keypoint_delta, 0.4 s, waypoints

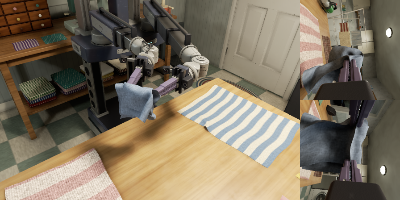R -60 381 588, -27 -3 -96, 6 -100 1, 2. L 21 381 544, -66 -3 -75, 0 -100 3, 2. Camera 1417, 0 60 80, 100 -1 0

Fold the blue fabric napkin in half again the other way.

R500552500500495501499504501 L500552500501503500501494501
